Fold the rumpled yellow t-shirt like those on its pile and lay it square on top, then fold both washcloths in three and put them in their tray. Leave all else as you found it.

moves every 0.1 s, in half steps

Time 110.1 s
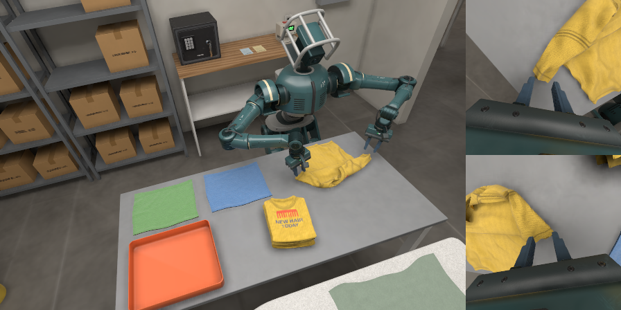C543 R561740470517598505413517453035e479692485 L654740502483598495412487546036e709687565

R500478498504522501500 L500478500498512500500
R501478498504526501500 L498480500498514499500
R501478498504528501500 L496482501498514499500
R503478497506530501500e505484495 L493482497496516501500
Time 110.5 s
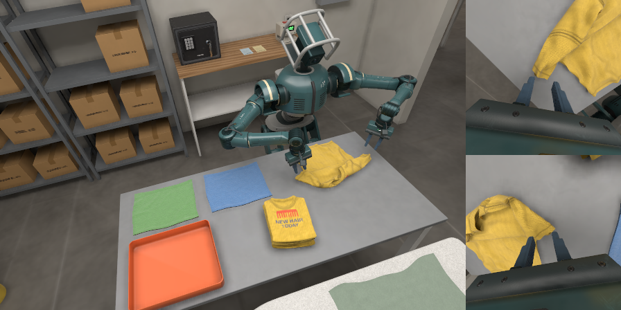C543 R561735470517598505406518471035e479691485 L654735502483598495417488555036e709686565

R505480497506530501500 L493480496496516501500e498490492
R507480496506530501500 L492478494498516500500e500484490
R507480494506530501500 L492480494498516500500e497488486
R507480494506530501500 L492480494496516499500e498494490
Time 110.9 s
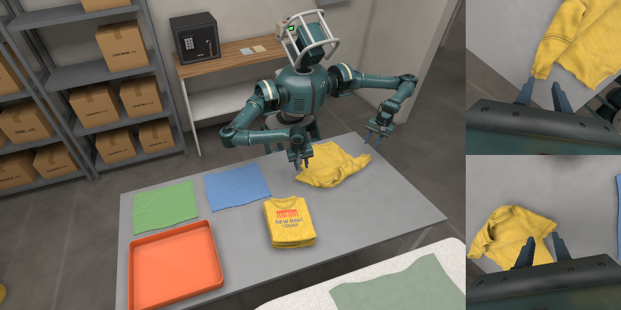C543 R562731469518598506402518495035e480688483 L652730501482598495425490565036e709684563

R509480494506530501500 L490482494496516499500e497498488
R510480491504528501500 L490484494496516501500
R512482491504528501500 L490484492498516500500
R512484491506528501500 L488482493498516500500
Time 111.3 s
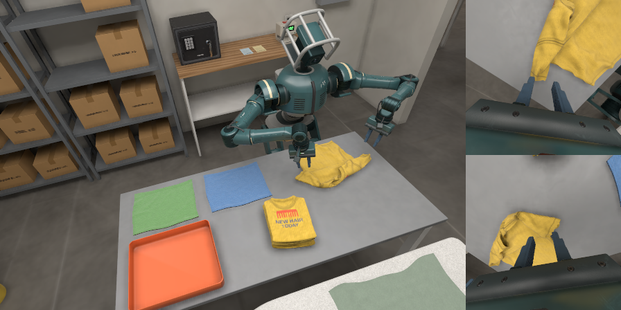C543 R564727468518598506403517515035e483686482 L651727500481598494433491573036e708683560

R510486491506526501500 L486484493498514500500
R512486491504526501500 L486484491496514501500
R515486492504524501500 L486484491496512501500
R513486493504522501500 L486486493498512499500
